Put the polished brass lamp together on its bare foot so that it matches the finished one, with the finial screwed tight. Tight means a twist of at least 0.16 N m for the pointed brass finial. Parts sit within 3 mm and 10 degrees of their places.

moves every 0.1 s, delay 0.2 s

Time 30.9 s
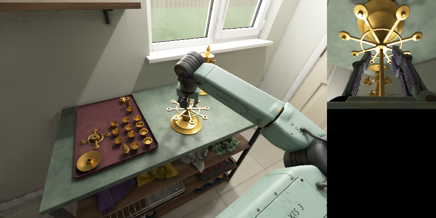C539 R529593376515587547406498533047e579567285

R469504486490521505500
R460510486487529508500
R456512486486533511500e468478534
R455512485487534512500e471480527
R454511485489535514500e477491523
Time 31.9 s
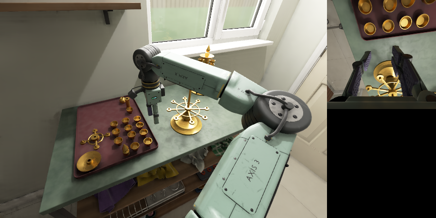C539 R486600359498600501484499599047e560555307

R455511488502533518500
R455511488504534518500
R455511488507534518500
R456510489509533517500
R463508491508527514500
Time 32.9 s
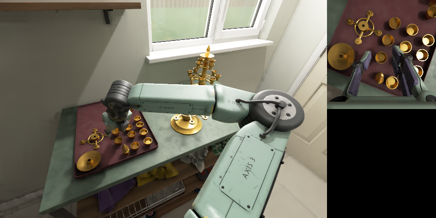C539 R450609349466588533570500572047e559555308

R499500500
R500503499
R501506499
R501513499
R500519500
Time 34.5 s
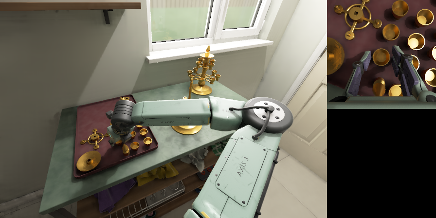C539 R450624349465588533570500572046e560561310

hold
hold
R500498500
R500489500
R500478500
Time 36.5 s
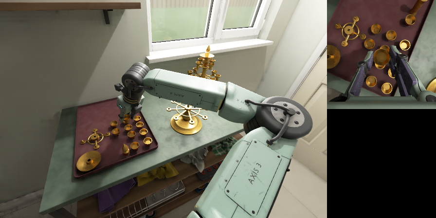C539 R462602365465589531566500575035e563558305

R534492544500497499500
R535492544500497499500
R535493542500498499500
R537493541500498499500
R539493540
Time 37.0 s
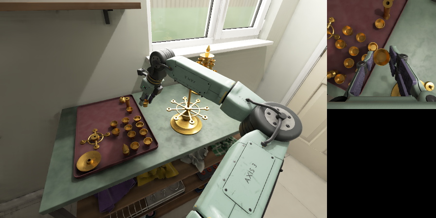C539 R481597389464589527562501578035e563563307

R543493538501499499500
R544493534
R547494527
R551495520501501500500
R554498507501503501500
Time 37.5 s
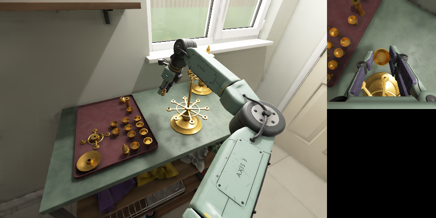C539 R503594408464590526560500580035e558565312

R552500496502504502500
R543501489502504502500
R531502487501504501500
R515502491
hold
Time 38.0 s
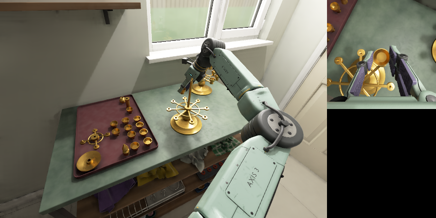C539 R529594409463588531564500577035e565567306

hold
hold
R500505500
R501510500
R501514501
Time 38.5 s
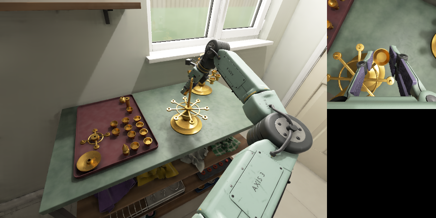C539 R531594407464588531565500576035e568568304

R500512501
R499507500
hold
hold
hold
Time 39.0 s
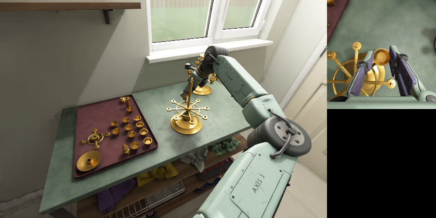C539 R531599407464588531565500576035e569571303

R500500500500500500515
R500500500500500500512
hold
hold
hold
hold
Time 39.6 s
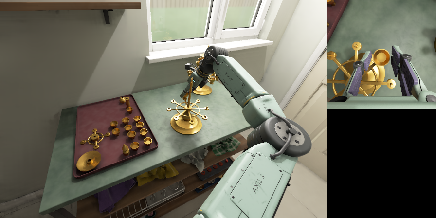C539 R531599407464588531565500576047e569571303

R500494500
R500483500
R497471499500496499500
R491463497499491498500
R484462493498487497500
R476466487498484497500
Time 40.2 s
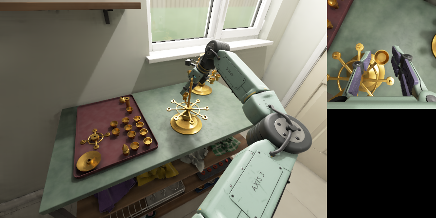C539 R531593407464588530564500577047e567567304

R470474479498483497500
R464484471498483497500
R462495466499485498500
R462504462499487499500
R465511461499490501500
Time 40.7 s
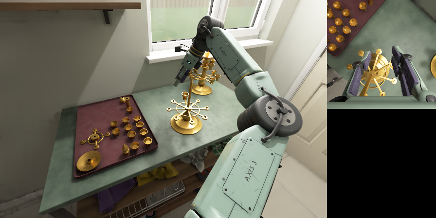C539 R517577399462591517540500592047e560558308

R466516460500491502500
R467520461500492502500
R468523461499493502500
R469525461499494502500
R471526461500494502500
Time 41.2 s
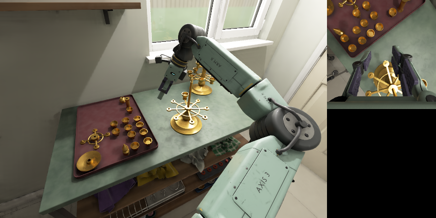C539 R498583378460591510522499598047e568563302

R471527462500494503500
R471528462499495503500
R472527463499495503500
R473528462500495503500
R476525466500496503500
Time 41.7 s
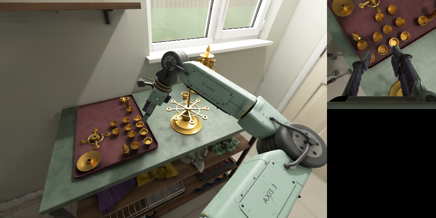C539 R480598356456589505510499599047e574573297

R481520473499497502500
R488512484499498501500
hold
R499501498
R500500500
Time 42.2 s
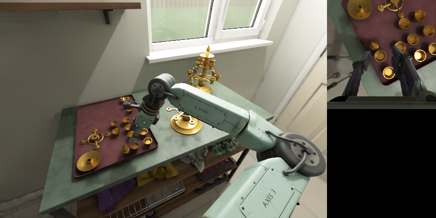C539 R470609342453588502504500600047e575578296

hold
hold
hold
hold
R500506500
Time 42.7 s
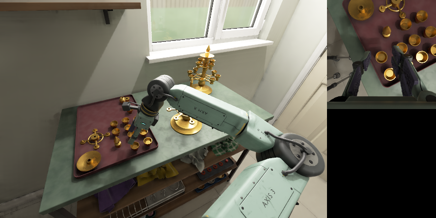C539 R470609342452588502504500600047e575578296

R500512500
R500517500
R500519501
R500519500
R501519500
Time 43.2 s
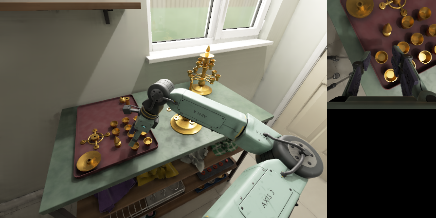C539 R470613342453588502504500600047e575580296

R501519500
R500518500
R500512500
hold
R500500500
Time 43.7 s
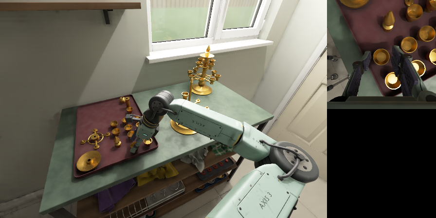C539 R470623342452588502504500600047e576586295

hold
R500500500500500500481
hold
hold
hold
hold
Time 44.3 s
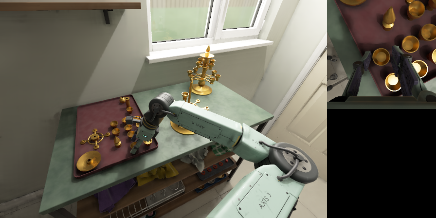C539 R470624342452588502504500600041e576586295

hold
R500498500
R500489500
R500478500
R500467500
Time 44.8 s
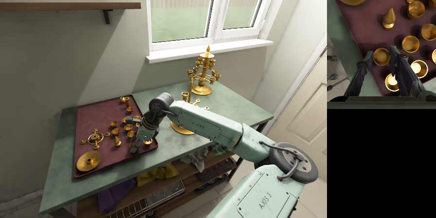C539 R470624342452588502504500600035e576586295

R500461500
R500466500
R499475500
R499487500
hold
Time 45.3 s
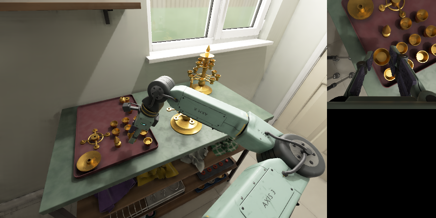C539 R471608342453588502505500600035e575578296

R500500500
hold
hold
hold
R509497502500504501500
R518493505500509501500
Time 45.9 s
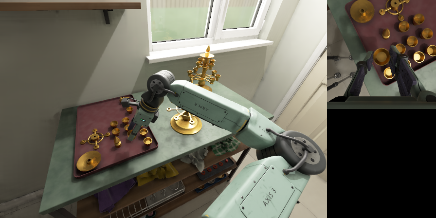C539 R470605342452588502504500600035e574576297

R527490508500514500500
R531489509500517499500
R534488509500518500500
R534488509500518500500
R535490510500519500500
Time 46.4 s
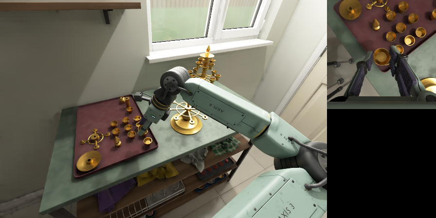C539 R483601345454588513526500596035e580574288

R535490510500519500500
R535491510500518500500
R535492510500518499500
R535494511500518499500
R536495511500518500500
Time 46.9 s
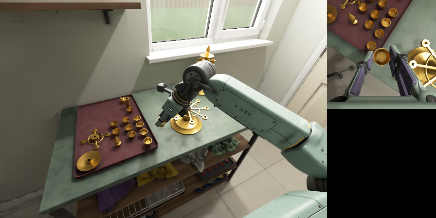C539 R501595350460587528557500582035e585570273

R537497510500518500500
R536498510500518500500
R537500511500519499500
R536502511500518499500
R530503509500514500500
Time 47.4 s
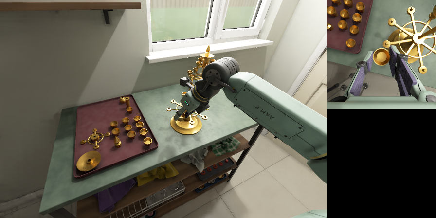C539 R521593356471588539581501558035e587567262

R522503506500511500500
R512502503
hold
hold
hold
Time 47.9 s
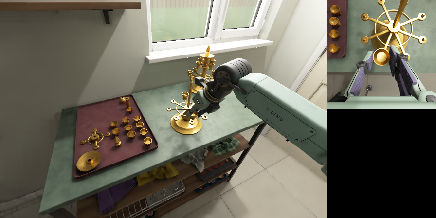C539 R533594359480588544591500541035e588565257

R500505500
R500511500500501500500
R500513500
R499512499
R500507500
R500503500
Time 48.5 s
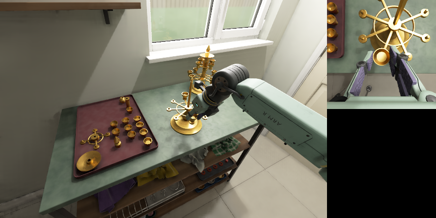C539 R533599359480588544591500540035e588566256

hold
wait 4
R501501500
hold
hold
hold
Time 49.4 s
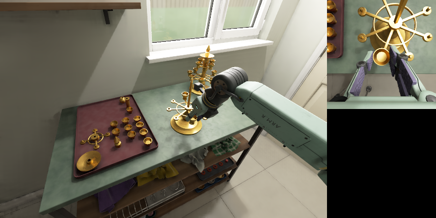C539 R533600359480588544591500540035e588567256

R500500500500500500515
R500500500500500500512
hold
hold
R500494500
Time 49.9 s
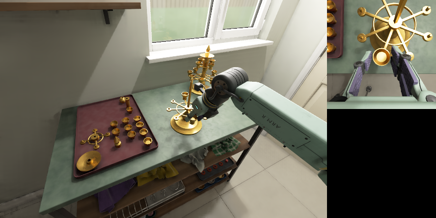C539 R533600359480588544591500540048e588568256

R500484500
R497477499
R492475498500502500500
R480481495500505500500
R464490491500508500500
